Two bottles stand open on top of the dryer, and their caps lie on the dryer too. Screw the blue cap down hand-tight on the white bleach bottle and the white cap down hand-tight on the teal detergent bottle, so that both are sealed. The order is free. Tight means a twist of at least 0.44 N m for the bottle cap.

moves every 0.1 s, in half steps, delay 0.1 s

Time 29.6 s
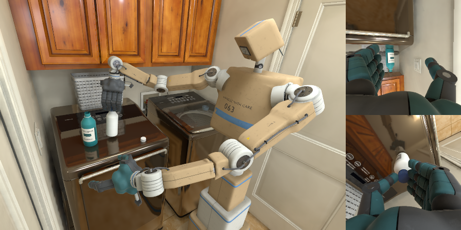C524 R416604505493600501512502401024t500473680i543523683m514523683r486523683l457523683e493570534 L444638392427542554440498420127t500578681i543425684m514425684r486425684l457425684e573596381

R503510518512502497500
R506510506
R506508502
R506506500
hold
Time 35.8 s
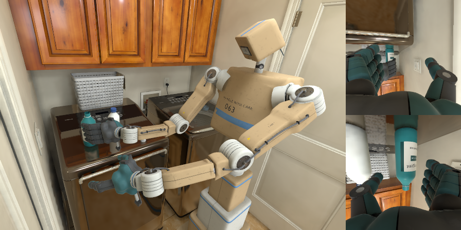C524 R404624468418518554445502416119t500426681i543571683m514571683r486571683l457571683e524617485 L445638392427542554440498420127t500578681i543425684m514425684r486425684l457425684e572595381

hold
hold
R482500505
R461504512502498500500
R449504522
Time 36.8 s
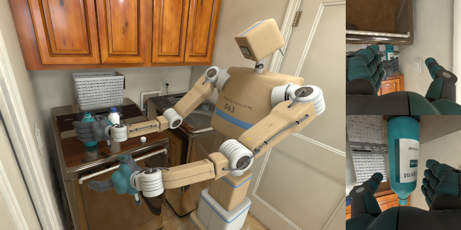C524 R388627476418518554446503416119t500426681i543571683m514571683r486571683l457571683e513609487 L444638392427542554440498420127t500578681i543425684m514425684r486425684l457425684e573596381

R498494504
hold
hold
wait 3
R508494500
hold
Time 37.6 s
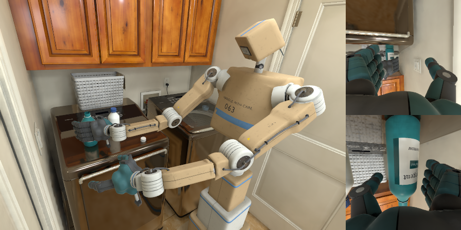C524 R387627476417518553446503416119t500426681i543571683m514571683r486571683l457571683e512608487 L445638392427542554440498420127t500578681i543425684m514425684r486425684l457425684e573595381

hold
hold
Rt500504500i500494500m500494500r500494500l500494500
Rt500510500i500489500m500489500r500489500l500489500
Rt500511500i500488500m500488500r500488500l500488500
Rt500511500i500488500m500488500r500488500l500488500
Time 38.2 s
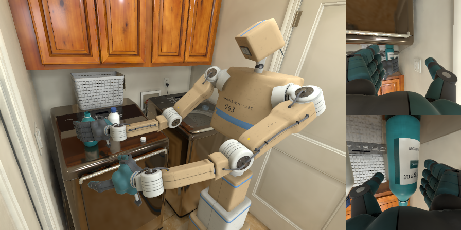C524 R388627476417518553446503416101t500434681i543560684m514560684r486560684l457560684e513609487 L445638392427542554440498420127t500578681i543425684m514425684r486425684l457425684e573595381

Rt500511500i500488500m500488500r500488500l500488500
Rt500511500i500488500m500488500r500488500l500488500
Rt500511500i500488500m500488500r500488500l500488500
Rt500511500i500490500m500490500r500490500l500490500
Rt500511500i500501500m500495500r500495500l500495500
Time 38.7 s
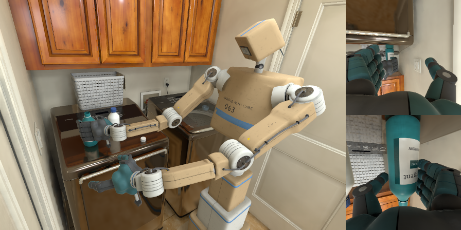C524 R387627476417518553446503416074t500446681i543546684m514546684r486546684l457546684e513608487 L445638392427542554440498420127t500578681i543425684m514425684r486425684l457425684e573595381

Rt500500499i500500499m500500499r500500499l500500499
Rt500508498i500497499m500497499r500497499l500497499
Rt500517497i500492499m500492499r500492499l500492499
Rt500524496i500489499m500489499r500489499l500489499
Rt500522497l500490499
R506490500t500523497i500488499m500488499r500488499l500489499
R506482500
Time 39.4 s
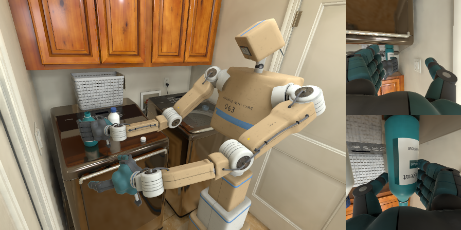C524 R387627476417518553446502416071t500448680i543545683m514545683r486545683l457545683e513609487 L444638392427542554440498420127t500578681i543425684m514425684r486425684l457425684e573595381

R514478499
R530480493
R550488490500500500500
R565492487
R563494489
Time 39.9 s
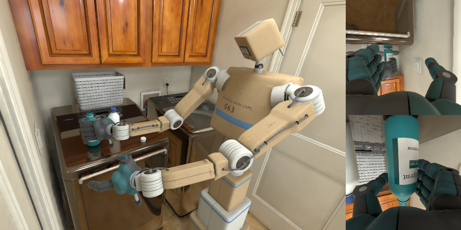C524 R396625474417519553446503416071t500448680i543545684m514545684r486545684l457545684e519615489 L444638392427542554440498420127t500578681i543425684m514425684r486425684l457425684e573596381

R547496490
R526498495
R510504498
R504508502
R504506502
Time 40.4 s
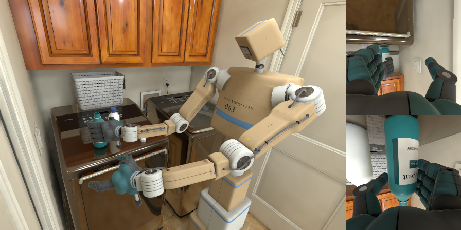C524 R402627473418519553446503416071t500448680i543545684m514545684r486545684l457545684e524618489 L444638392427542554440498420127t500578681i543425684m514425684r486425684l457425684e572595381

R506500500
hold
hold
hold
hold
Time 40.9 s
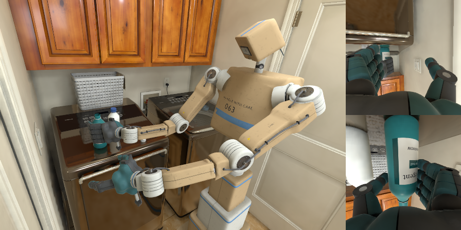C524 R403628473417518554446503416071t500448680i543545684m514545684r486545684l457545684e524618489 L445638392427542554440498420127t500578681i543425684m514425684r486425684l457425684e572595381

R504494500500500500500
hold
hold
hold
R504496500t500514499i500493499m500493499r500493499l500494499
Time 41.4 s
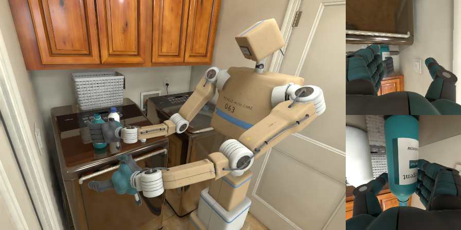C524 R403628473418518554446502416071t500448680i543545684m514545684r486545684l457545684e524618489 L445638392427542554440498420127t500578681i543425684m514425684r486425684l457425684e572595381

Rt500502500i500499500m500499500r500499500l500499500
Rt500499500i500501500m500501500r500501500l500501500
Rt500499500i500502500m500502500r500502500l500502500
Rt500499500i500502500m500502500r500502500l500502500
Rt500498500i500503500m500503500r500503500l500503500
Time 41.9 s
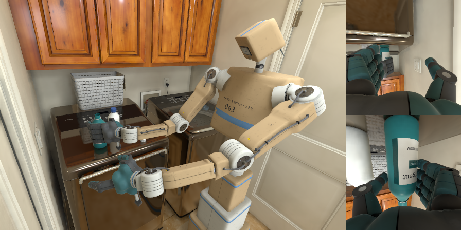C524 R403628473418518554446502416076t500445680i543546684m514546684r486546684l457546684e524618489 L445638392427542554440498420127t500578681i543425684m514425684r486425684l457425684e572595381

Rt500493500i500510500m500509500r500509500l500509500
Rt500486500i500515500m500514500r500514500l500514500
Rt500482500i500518500m500518500r500518500l500518500
Rt500483500i500517500m500517500r500517500l500517500
R506494500t500490500
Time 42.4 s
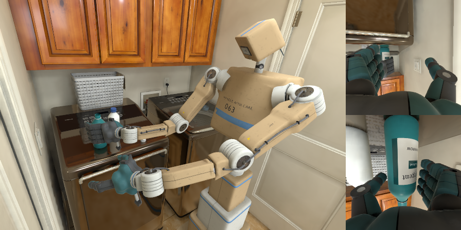C524 R402628473418518554446503416110t500430680i543565684m514565684r486565684l457565684e524618489 L445638392427542554440498420127t500578681i543425684m514425684r486425684l457425684e572595381

Rt500496500
hold
hold
R512496493
R535494478
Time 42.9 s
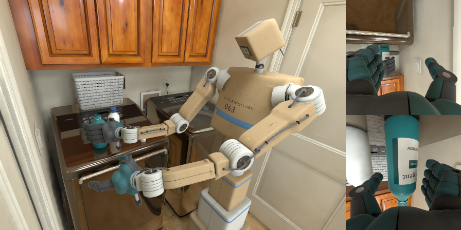C524 R404628472418518554446503416119t500426680i543571684m514571684r486571684l457571684e524619489 L444638392427542554440498420127t500578681i543425684m514425684r486425684l457425684e572595381

R558492465
R566490461
R554490468
R531494483
hold
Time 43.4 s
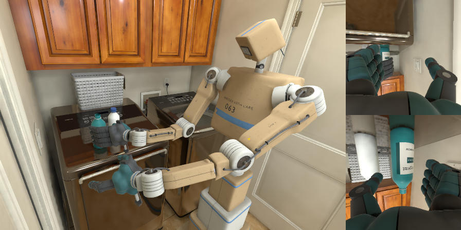C524 R416627465417518553446503416119t500426680i543571684m514571684r486571684l457571684e534623484 L445638392427542554440498420127t500578681i543425684m514425684r486425684l457425684e572595381

hold
hold
hold
hold
R506494496
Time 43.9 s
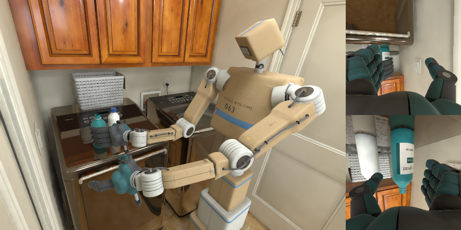C524 R416627465418518554446503416119t500426680i543571684m514571684r486571684l457571684e534623484 L445638392427542554440498420127t500578681i543425684m514425684r486425684l457425684e572595381

hold
hold
hold
R522494499502496490500t500504500i500497500m500497500r500497500l500497500
R542494500503494478500t500510500i500491500m500491500r500491500l500491500
R550498508504488466500t500512500i500489500m500489500r500489500l500489500
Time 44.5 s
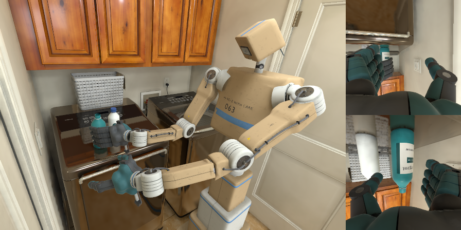C524 R418627464418522552448506415117t500427680i543570684m514570684r486570684l457570684e537624484 L444638392427542554440498420127t500578681i543425684m514425684r486425684l457425684e572595381

R547504520504484456500t500512500i500489500m500489500r500489500l500489500
R543510530504480452500t500512500i500489500m500489500r500489500l500489500
R537514532504478454500t500512500i500489500m500489500r500489500l500489500
R534516534504476456500t500512500i500489500m500489500r500489500l500489500
R536518534502476456500t500512500i500488500m500488500r500488500l500488500
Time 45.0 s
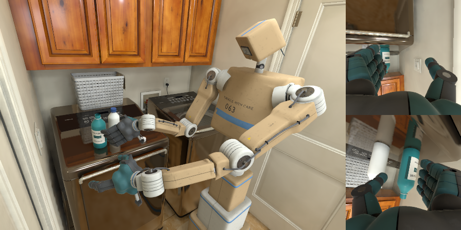C524 R429630471424552540470527408084t500443681i543553684m514553684r486553684l457553684e537627498 L445638392427542554440498420127t500578681i543425684m514425684r486425684l457425684e572595381

R539516532500476458500t500502500i500499500m500499500r500499500l500499500
R541518532500474458500t500510499i500496499m500496499r500496499l500496499
R541518532500474460500t500504500i500496500m500496500r500496500l500496500
R540518534500476462500t500505500
R542516534498478464500t500508499i500496500m500496500r500496500l500496500
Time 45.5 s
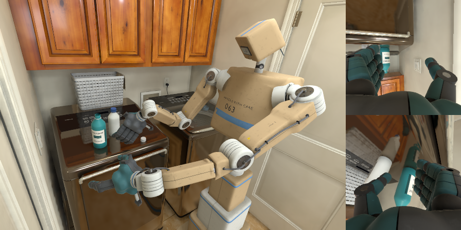C524 R439637479441577524505532405065t500453680i543544684m514544684r486544684l457544684e529622519 L445638392427542554440498420127t500578681i543425684m514425684r486425684l457425684e572595381

R544516534498478464500t500502500i500499500m500499500r500499500l500499500
R546514536498478464500
R548512538498476464500
R554514543500476462500
R556512545500476460500t500499500
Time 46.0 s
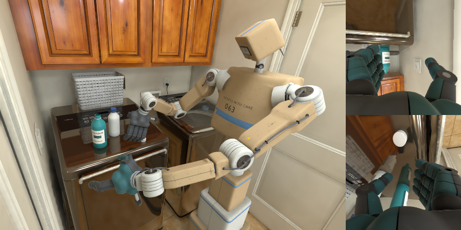C524 R453642489468594511537524410060t500456680i543542684m514542684r486542684l457542684e524611541 L445638392427542554440498420127t500578681i543425684m514425684r486425684l457425684e572595381

R556512545498478462500
R554512541498480464500
R542514534497484472500
R529516525499490480500
R517510515
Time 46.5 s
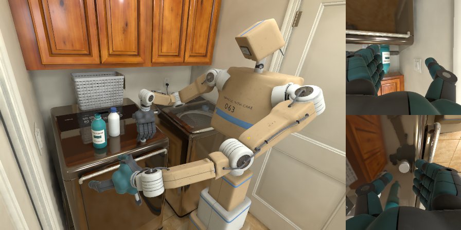C524 R464647498492599507556510418061t500455680i543542684m514542684r486542684l457542684e523601555 L445638392427542554440498420127t500578681i543425684m514425684r486425684l457425684e572595381

R508500504500500496500
R504496500
hold
hold
hold
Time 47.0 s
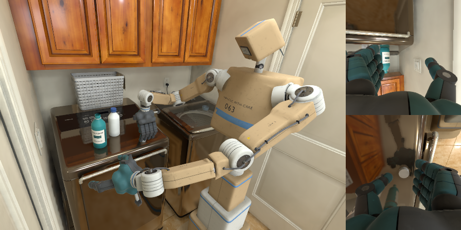C524 R465648499495600507557508418061t500455680i543542684m514542684r486542684l457542684e523601555 L445638392427542554440498420127t500578681i543425684m514425684r486425684l457425684e572595381

R502496502
R502498504 L508494502
R502498502
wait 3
R504498500t500505500i500495500m500495500r500495500l500495500
R502502498i500498500m500498500r500498500l500498500
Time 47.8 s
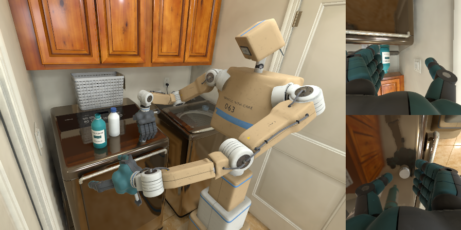C524 R465648500495600507557508418060t500456680i543541684m514541684r486541684l457541684e523601555 L445638392427542554440498420127t500578681i543425684m514425684r486425684l457425684e572595381

R502506498t500501500
R502506498t500502500i500498500m500498500r500498500l500498500
R502506500t500509498i500495499m500495499r500495499l500495499
R502508500t500501500i500499500m500499500r500499500l500499500
R504508500i500499500m500499500r500499500l500499500
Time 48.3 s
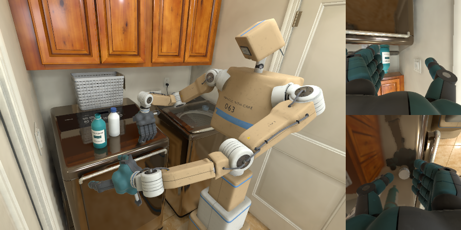C524 R464651499495600507557508418049t500462680i543537683m514537683r486537683l457537683e524603554 L445638392427542554440498420127t500578681i543425684m514425684r486425684l457425684e572595381

R504508498t500498501
R502506500
R502506500
R502506500
R504506500
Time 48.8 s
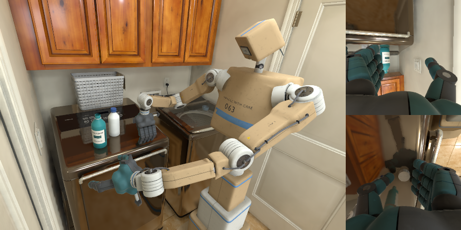C524 R464655499495600507557508418052t500459680i543537684m514537684r486537684l457537684e526605553 L445638392427542554440498420127t500578681i543425684m514425684r486425684l457425684e572595381

R504504500
R502504500
R502506502
R504496500 L508494500
hold
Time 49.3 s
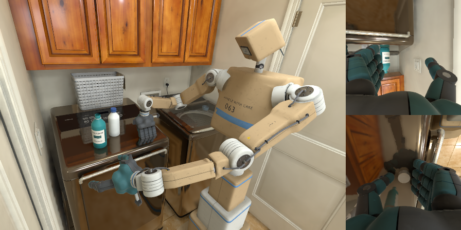C524 R464656499495600507557509418051t500460680i543537684m514537684r486537684l457537684e526606552 L445638392427542554440498420127t500578681i543425684m514425684r486425684l457425684e572594381

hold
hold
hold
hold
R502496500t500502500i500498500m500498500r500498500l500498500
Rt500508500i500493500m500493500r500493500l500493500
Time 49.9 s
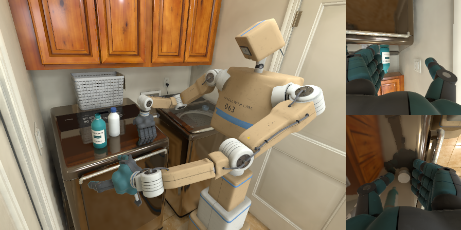C524 R464656499495600507557508418051t500460680i543537684m514537684r486537684l457537684e526606552 L445638392427542554440498420127t500578681i543425684m514425684r486425684l457425684e572594381

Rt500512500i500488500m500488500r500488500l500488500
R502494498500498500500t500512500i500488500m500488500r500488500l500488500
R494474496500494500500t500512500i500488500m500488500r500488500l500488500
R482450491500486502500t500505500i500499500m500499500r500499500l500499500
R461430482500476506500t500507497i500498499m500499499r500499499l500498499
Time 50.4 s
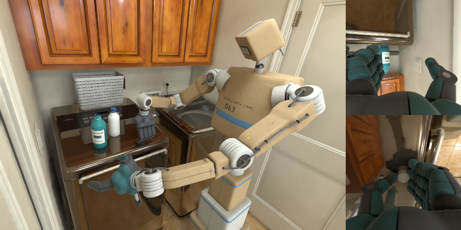C524 R462651498494600506561509421027t500470681i543523684m514523684r486523684l457523684e523603552 L445638392427542554440498420127t500578681i543425684m514425684r486425684l457425684e572594381

R441420475498466510500t500516494i500495498m500496498r500496498l500495498
R429418471497462514500t500521491i500492497m500491497r500491497l500492497
R427416471497462516500t500519493
R431416473497464516500t500519493i500490497m500489497r500489497l500490497
R433416475497466518500
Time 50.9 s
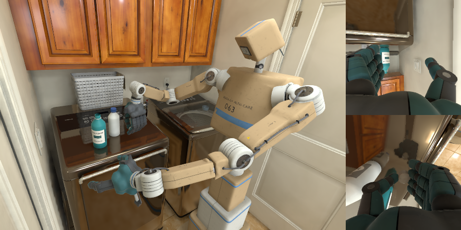C524 R443630491482598500583515446024t500474679i543524683m514524683r486524683l457524683e510592547 L444638392427542554440498420127t500578681i543425684m514425684r486425684l457425684e572594381

R435414477497466518500
R433412479499466518500
R433412481501466516500
R431414481505464512500
R427416479512460509500
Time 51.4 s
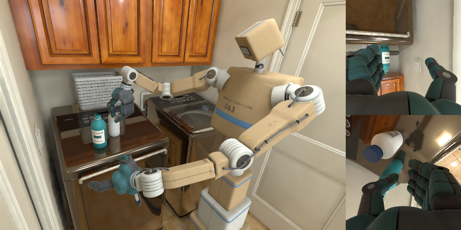C524 R421605485471595493594527480024t500474679i543524683m514524683r486524683l457524683e499581539 L444638392427542554440498420127t500578681i543425684m514425684r486425684l457425684e572595381

R427422477516458507500
R433440467518458505500
R446462459518462501500
R466482456516470501500
R484494459510480504500
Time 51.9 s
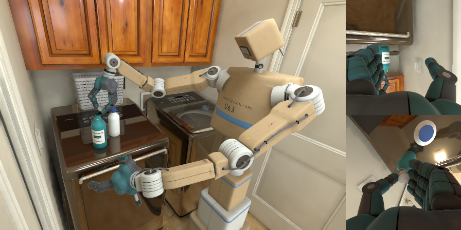C524 R405594476473596496595527515024t500474679i543524683m514524683r486524683l457524683e488570514 L444638391427542554440498420127t500578681i543425684m514425684r486425684l457425684e572595381

R497498476506490506500
hold
L512492507
hold
hold
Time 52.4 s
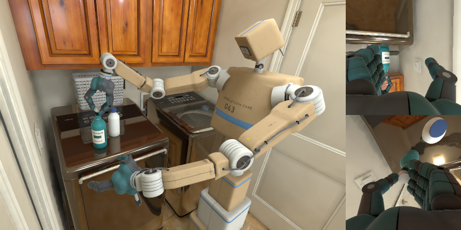C524 R404594473471596497594529521024t500474679i543524683m514524683r486524683l457524683e488571511 L444638392427542554440498420127t500578681i543425684m514425684r486425684l457425684e572595381

R506502498500500498500
R506506500
R506506502500500498500
R506506504500502496500
R506506504500502496500
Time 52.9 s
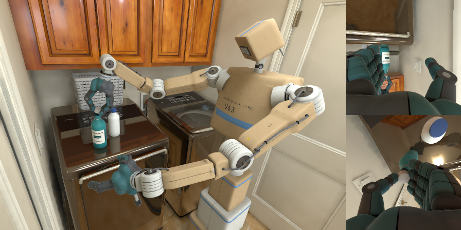C524 R404597474474597498594526520024t500474679i543524683m514524683r486524683l457524683e488571511 L444638392427542554440498420127t500578681i543425684m514425684r486425684l457425684e572595381

R508506504500500496500
R508506502
R506506502500500498500
R504506500
R502502500
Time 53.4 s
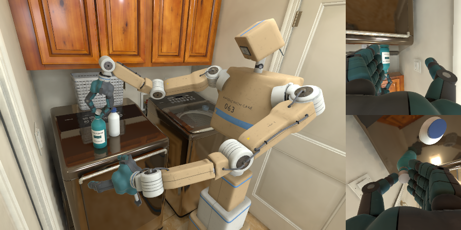C524 R405600474476597498595524520024t500474679i543524683m514524683r486524683l457524683e488572510 L444638392427542554440498420127t500578681i543425684m514425684r486425684l457425684e572595381

R500498500
R498496498500502500500
R498496498500504498500
R496496498500510492500
R494496498501520482500
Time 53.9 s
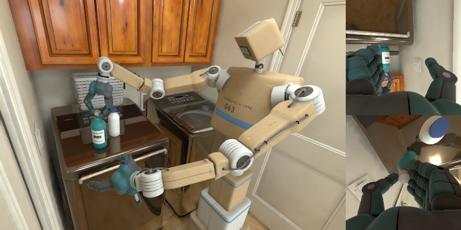C524 R403600474479598499596521517024t500474679i543524683m514524683r486524683l457524683e487569507 L444638392427542554440498420127t500578681i543425684m514425684r486425684l457425684e572595381

R498498498503522478500
R502498498503518482500t500518494m500489496r500489496
R504500500503516486500
R510498502500514490500
R516500501500510494500
